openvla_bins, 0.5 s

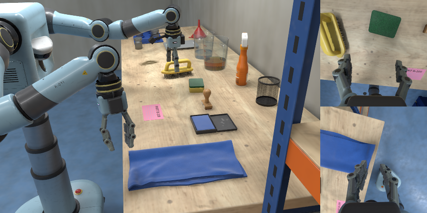R -106 100 760, 13 94 32, -92 23 -32, 36. L 63 -178 1280, 6 85 52, 15 50 -85, 104. Camera 1441, -5 -89 -46

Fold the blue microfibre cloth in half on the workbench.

94 89 145 145 122 136 88 128 128 128 128 128 128 255
